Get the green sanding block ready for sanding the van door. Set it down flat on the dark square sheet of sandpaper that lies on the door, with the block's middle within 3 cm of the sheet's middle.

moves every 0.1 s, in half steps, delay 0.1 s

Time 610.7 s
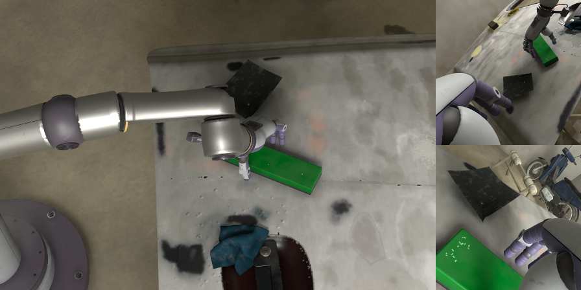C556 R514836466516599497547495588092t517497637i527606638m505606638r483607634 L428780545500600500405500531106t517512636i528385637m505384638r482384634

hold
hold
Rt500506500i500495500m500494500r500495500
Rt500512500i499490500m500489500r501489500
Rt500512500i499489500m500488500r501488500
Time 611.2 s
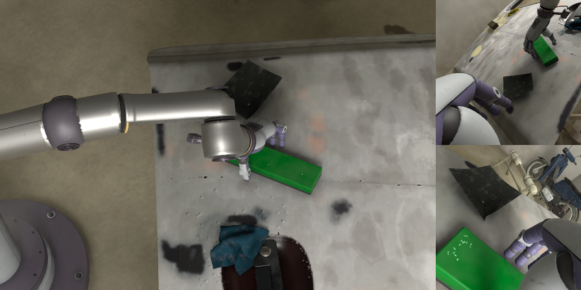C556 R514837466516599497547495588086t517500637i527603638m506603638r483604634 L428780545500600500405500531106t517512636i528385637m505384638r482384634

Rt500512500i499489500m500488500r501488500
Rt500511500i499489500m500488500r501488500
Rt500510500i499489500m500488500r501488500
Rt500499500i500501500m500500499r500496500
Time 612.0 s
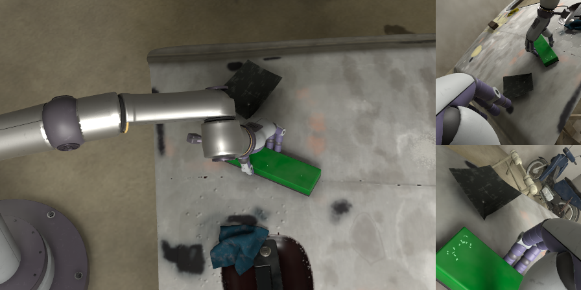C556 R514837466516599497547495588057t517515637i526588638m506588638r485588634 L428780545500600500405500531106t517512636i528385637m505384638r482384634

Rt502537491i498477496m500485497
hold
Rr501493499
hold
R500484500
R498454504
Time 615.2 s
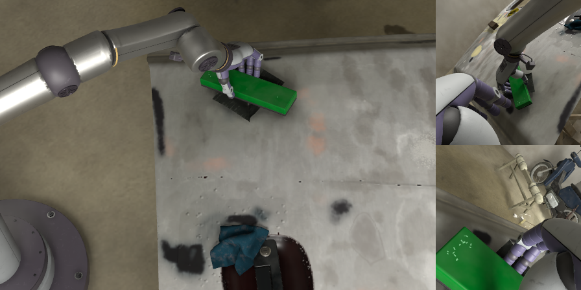C556 R504837519518598493547498588056t517515637i526587638m506587638r485587634 L428780545500600500405500531106t517512636i528385637m505384638r482384634

R500510500
R500508500
R500508502
R500508502
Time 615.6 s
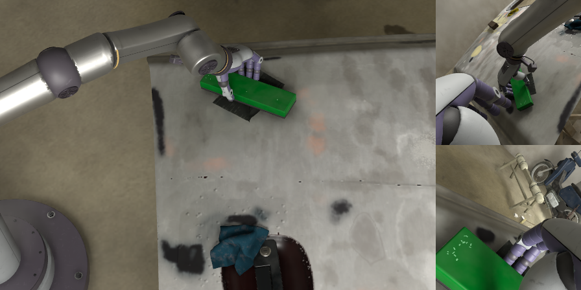C556 R504839519518598493547498588056t517515637i526587638m506587638r485587634 L428780545500600500405500531106t517512636i528385637m506384638r482384634

R500506500
R500508500
R500510500
R500498500
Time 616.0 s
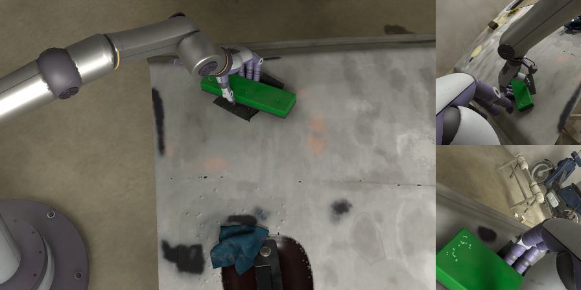C556 R504840519519598493547498588056t517515637i526587638m506587638r485587634 L428780545500600500405500531106t517512636i528385637m505384638r482384634

hold
hold
hold
hold
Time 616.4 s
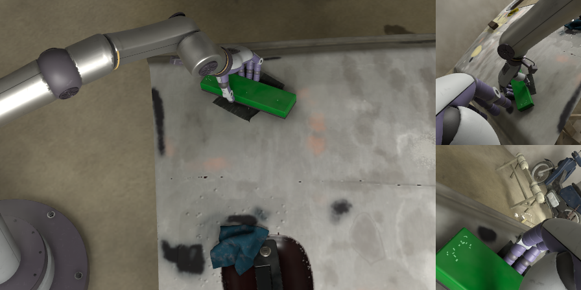C556 R504840519518598493547498588056t517514637i526587638m506587638r485587634 L428780545500600500405500531106t517512636i528385637m506384638r482384634

hold
R500500500t500531493i499483497m500489497r500495499
Rt500512499i500494499m500496499r500498500
Rt500499500i500501500m500501500r500501500
Rt500499500
Rt500499500i500502500m500502500r500502500
Rt500499500i500502500m500503500r500503500
Rt499496500i500505500m500505500r500505500
Rt499491499i501510500m500510500r499510500
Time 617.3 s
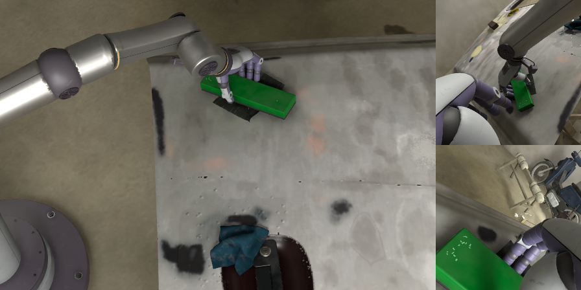C556 R504840519518598493547498588062t517511637i526590638m505589638r485589634 L428780545500600500405500531106t517512636i528385637m505384638r482384634

Rt499491500i501510500m500510500r499510500
Ri501506500m500506500
Rt500498500
hold
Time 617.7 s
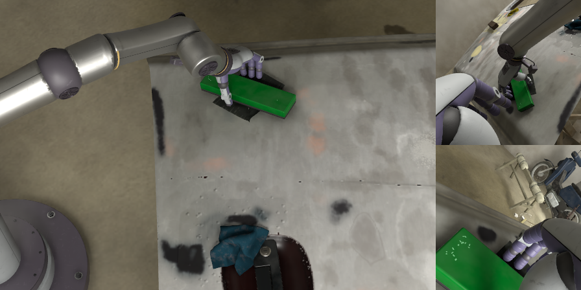C556 R504840519518598493547498588081t516502637i527600638m505600638r484600634 L428780545500600500405500531106t517512636i528385637m506384638r482384634

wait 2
R496482500t500498500i500502500m500502500r500502500
R492458500t500493500i501507500m500508500r499508500
R490432501t500488500i501513500m500513500r499511500
R484420499t500488499i501509500m500514500r499510500
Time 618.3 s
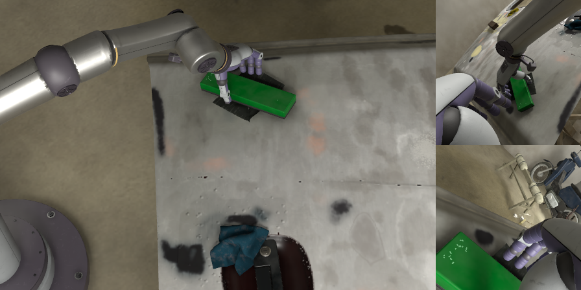C556 R503836519519598493547498588086t516500637i527602638m506602638r484603634 L428780544500600500405500531106t517512636i528385637m505384638r482384634

R472414491t500492499i500505500m500509500r499508500
R463414480i500504499r499505500
R455432472
R453454470
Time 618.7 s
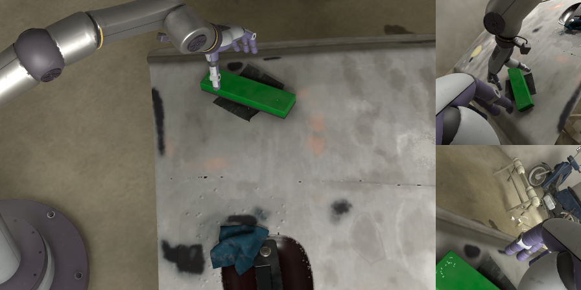C556 R497818517519598493547498588106t516488636i528613638m506616638r482615634 L428780545500600500405500531106t517512636i528385637m506384638r482384634

R459472476
R469484480
R483494489
hold
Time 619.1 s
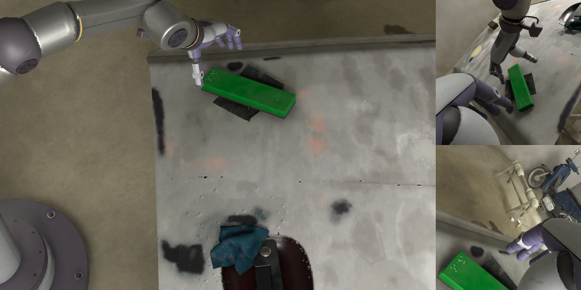C556 R489810511519598493547498588106t516487636i528615637m505616638r482616634 L428780545500600500405500531106t517512636i528385637m506384638r482384634

R500500500
hold
hold
hold
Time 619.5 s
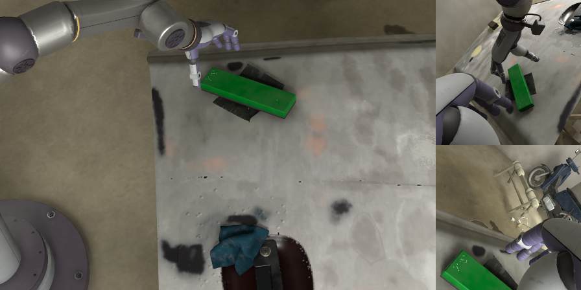C556 R488810511518598493547498588106t516487636i528615637m505616638r482616634 L428780545500600500405500531106t517512636i528385637m506384638r482384634

hold
hold
hold
hold
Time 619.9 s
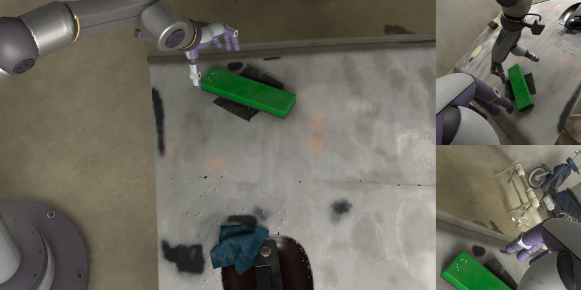C556 R488810511518598493547498588106t516487636i528615637m506616638r482616634 L428780545500600500405500531106t517512636i528385637m506384638r482384634

done
